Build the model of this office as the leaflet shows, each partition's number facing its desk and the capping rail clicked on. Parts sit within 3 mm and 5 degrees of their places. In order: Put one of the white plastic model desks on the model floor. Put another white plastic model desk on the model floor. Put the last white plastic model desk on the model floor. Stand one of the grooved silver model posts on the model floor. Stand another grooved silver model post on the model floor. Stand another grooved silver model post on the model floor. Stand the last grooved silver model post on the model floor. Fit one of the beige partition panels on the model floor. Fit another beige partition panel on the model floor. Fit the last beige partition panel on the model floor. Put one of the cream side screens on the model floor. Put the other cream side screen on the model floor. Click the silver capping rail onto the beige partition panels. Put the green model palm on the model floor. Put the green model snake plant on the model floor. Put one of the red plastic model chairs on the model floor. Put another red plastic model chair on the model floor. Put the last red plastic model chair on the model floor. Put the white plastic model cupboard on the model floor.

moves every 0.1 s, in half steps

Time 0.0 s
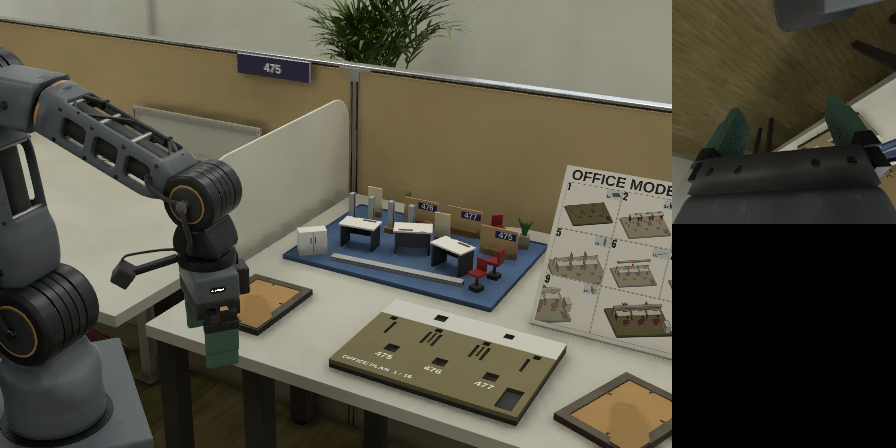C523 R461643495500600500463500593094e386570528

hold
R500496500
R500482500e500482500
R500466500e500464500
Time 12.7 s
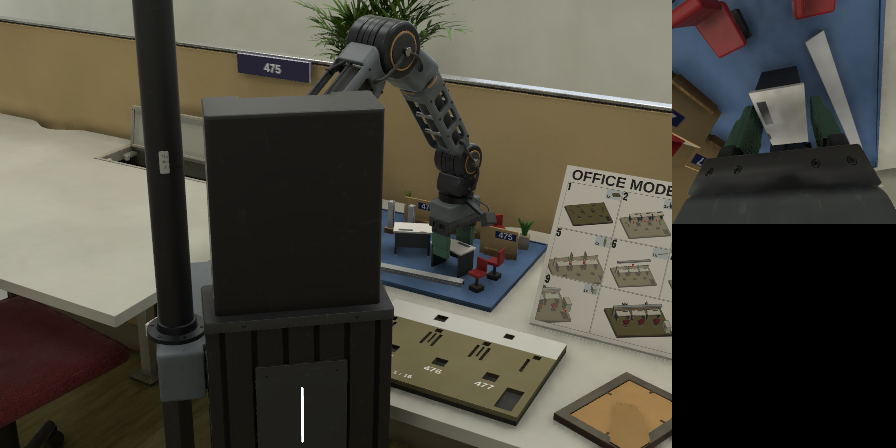C523 R558690667500600500426500432060e518577626

R500500500500500500460
R500500500500500500460
R500500500500500500460
R500500500500500500490
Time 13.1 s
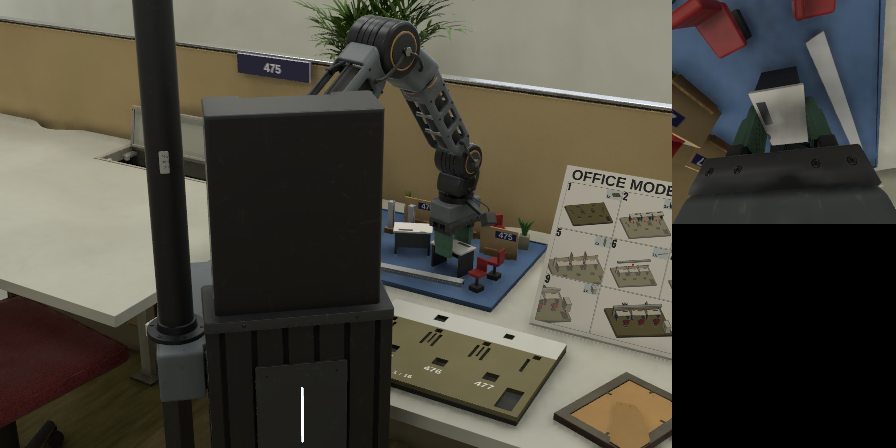C523 R558690667500600500426500432047e518577626

R500498500500500500490
R500494500500500500490
R500490500
R499484502
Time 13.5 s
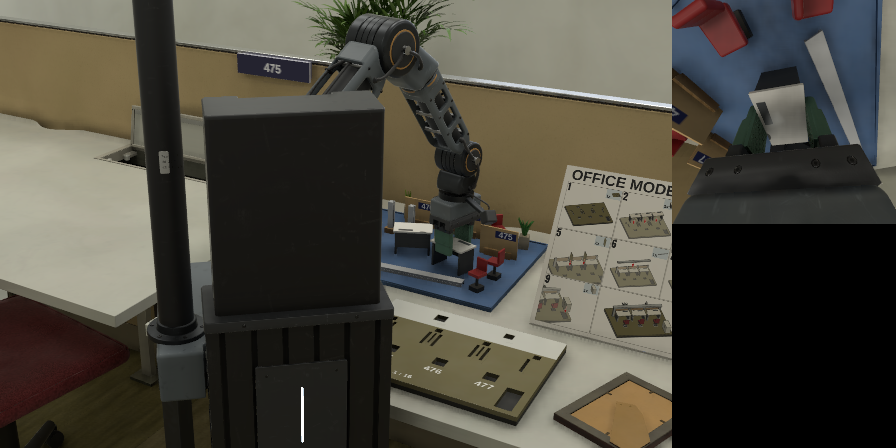C523 R558688667500600500426500432047e518576626

R499486502
hold
R498498499
hold
hold
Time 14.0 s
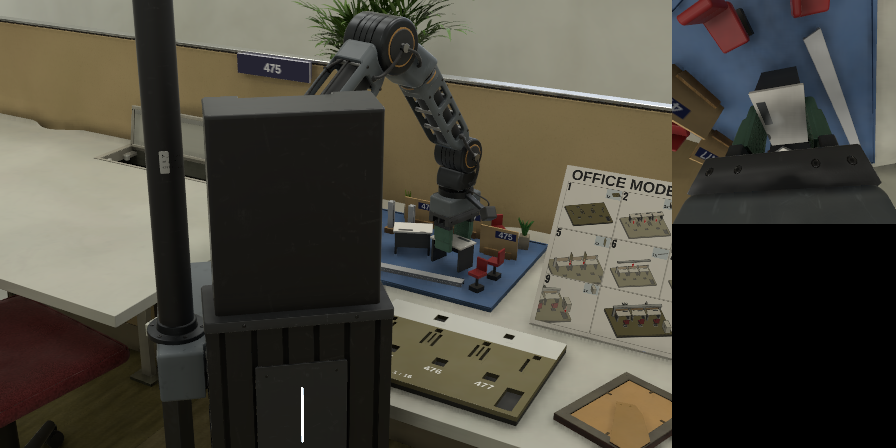C523 R558687667500600500426500432047e517575625

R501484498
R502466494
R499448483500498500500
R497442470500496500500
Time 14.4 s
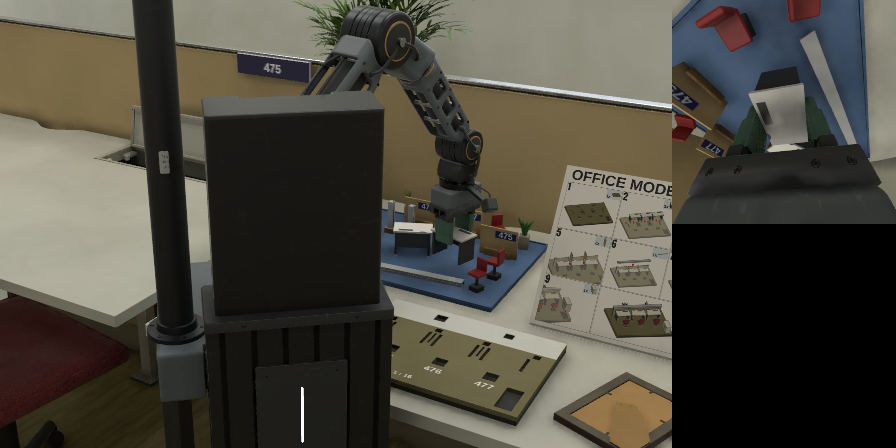C523 R558681666500600500427500432047e515571623

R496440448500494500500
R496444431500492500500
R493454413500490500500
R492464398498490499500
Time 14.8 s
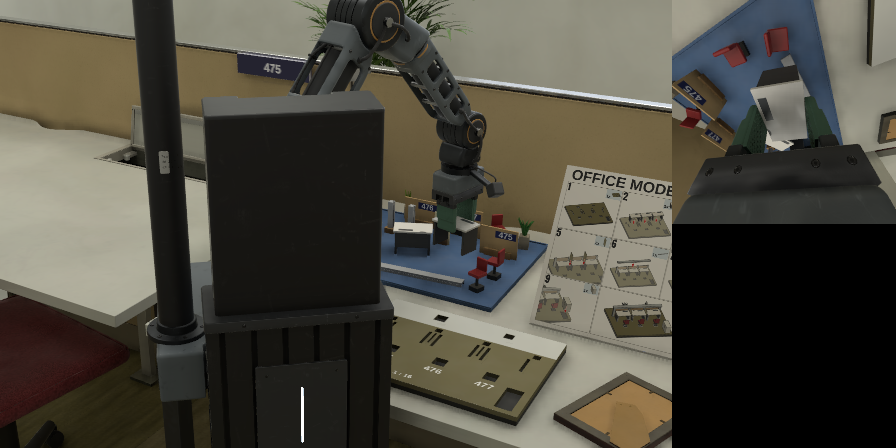C523 R557669652500600501431501428048e510561612

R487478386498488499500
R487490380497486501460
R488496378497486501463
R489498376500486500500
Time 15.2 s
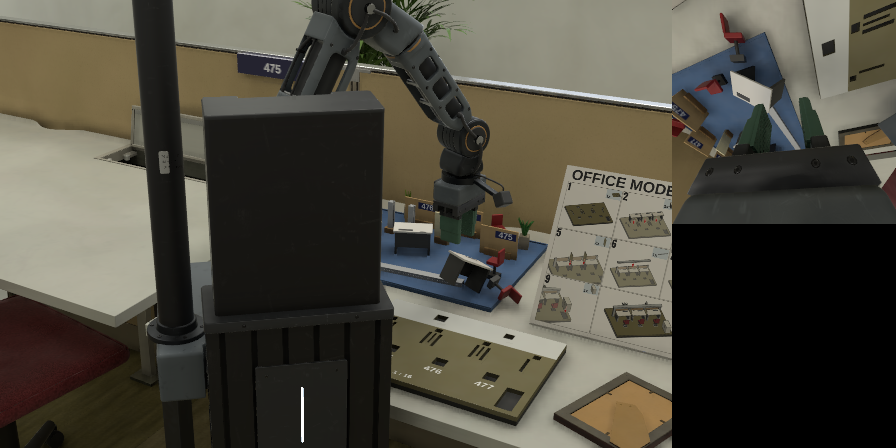C523 R555666627500600500438501422036e504554599

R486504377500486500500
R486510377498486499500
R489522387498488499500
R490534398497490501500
